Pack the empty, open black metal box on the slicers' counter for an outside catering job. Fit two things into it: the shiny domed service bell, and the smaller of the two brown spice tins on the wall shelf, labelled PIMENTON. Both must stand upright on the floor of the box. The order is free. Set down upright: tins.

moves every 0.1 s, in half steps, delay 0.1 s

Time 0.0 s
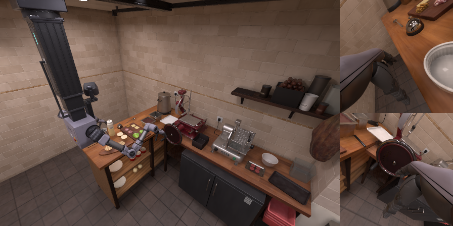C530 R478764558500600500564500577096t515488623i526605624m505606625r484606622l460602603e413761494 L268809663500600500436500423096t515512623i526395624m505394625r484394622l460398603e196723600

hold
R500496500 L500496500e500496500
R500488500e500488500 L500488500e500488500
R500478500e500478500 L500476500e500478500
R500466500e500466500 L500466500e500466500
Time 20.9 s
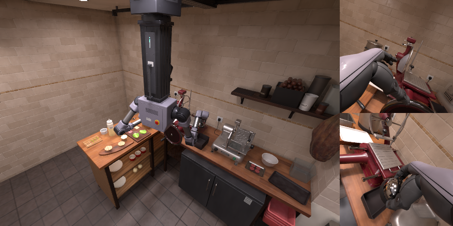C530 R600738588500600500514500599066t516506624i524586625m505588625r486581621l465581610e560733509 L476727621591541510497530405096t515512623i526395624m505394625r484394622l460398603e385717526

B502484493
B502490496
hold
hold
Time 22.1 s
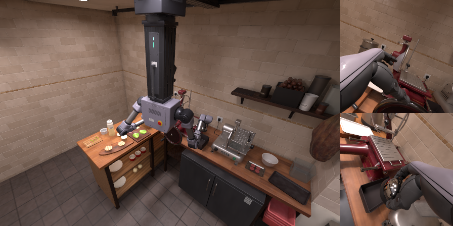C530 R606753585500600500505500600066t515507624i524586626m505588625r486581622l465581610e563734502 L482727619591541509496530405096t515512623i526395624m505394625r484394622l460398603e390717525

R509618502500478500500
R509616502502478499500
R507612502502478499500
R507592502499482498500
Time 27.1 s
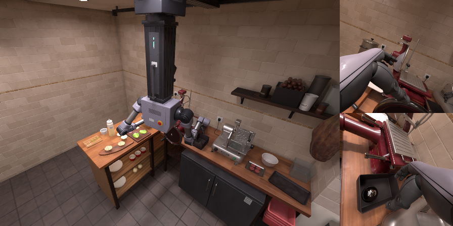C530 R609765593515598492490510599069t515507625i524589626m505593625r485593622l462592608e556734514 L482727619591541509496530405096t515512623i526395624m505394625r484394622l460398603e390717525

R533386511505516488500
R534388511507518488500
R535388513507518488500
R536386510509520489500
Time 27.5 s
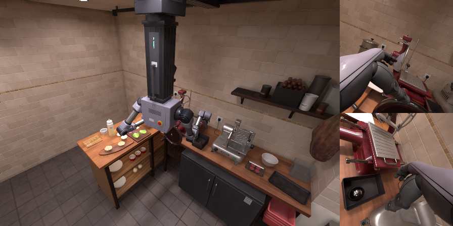C530 R617739596524597494504505600076t515501625i525592625m505593625r485592622l462592608e561730523 L482727619591541509496530405096t515512623i526395624m505394625r484394622l460398603e390717525

R536386510511522488500
R533390507511522488500
R533388507511524488500
R532388503514524490500
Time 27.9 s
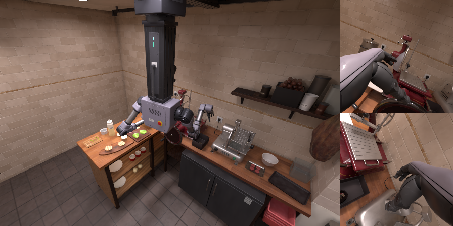C530 R624716598531595498520496598076t515501625i525592625m505593625r485592622l462592608e567724532 L482727619591541509496530405096t515512623i526395624m505394625r484394622l460398603e390717525

R531388499516524489500
R530386497516524489500
R528384496518526490500
R525386493518526490500
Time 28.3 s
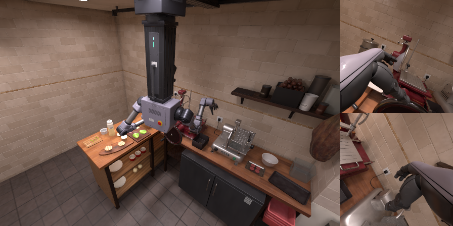C530 R631692598537593503536483592076t515501625i525592625m505593625r485592622l462592608e572715541 L482727619591541509496530405096t515512623i526395624m505394625r484394622l460398603e390717525

R524386489520526490500
R521386487521526492500
R518386484521524492500
R517384480523524493500
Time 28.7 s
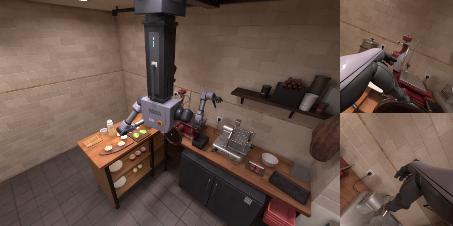C530 R635668595544589509550467580076t515501625i525592625m505593625r485592622l462592608e577704550 L482727619591541509496530405096t515512623i526395624m505394625r484394622l460398603e390717525

R514388477523526493500
R513386473525526493500
R508390471525524493500
R506388465525524495500
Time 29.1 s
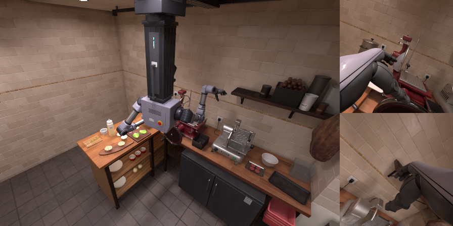C530 R638645590550585516561452563076t515501625i525592625m505593625r485592622l462592608e581691556 L482727619591541509496530405096t515512623i526395624m505394625r484394622l460398603e390717525

R503388462527524494500
R502390458527524494500
R498396457526524496500
R497414463522520498500
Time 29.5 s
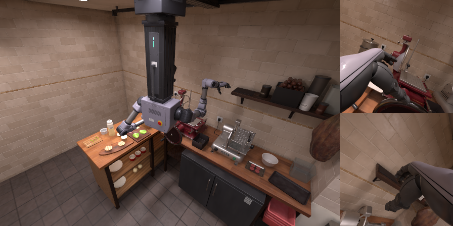C530 R638622582556580523568440541076t515501625i525592625m505593625r485592622l462592608e584676562 L482727619591541509496530405096t515512623i526395624m505394625r484394622l460398603e390717525

R496438472518514497500
R499466482
hold
hold
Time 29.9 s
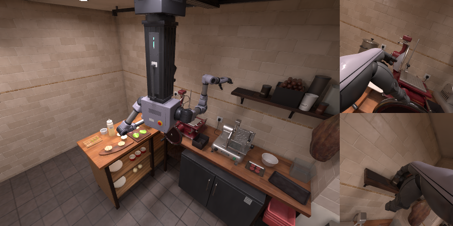C530 R638614578558577526570436532076t515501625i525592625m505593625r485592622l462592608e585670563 L482727619591541509496530405096t515512623i526395624m505394625r484394622l460398603e390717525

hold
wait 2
B501497499
B503490498
B506481496
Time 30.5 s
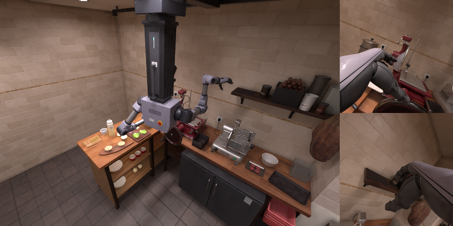C530 R640614577559577526570436532076t515501625i525592625m505593625r485592622l462592608e587670562 L483727619591541509496530405096t515512623i526395624m505394625r484394622l460398603e391717525

B509472495
B511465493
B513458492
B516452490
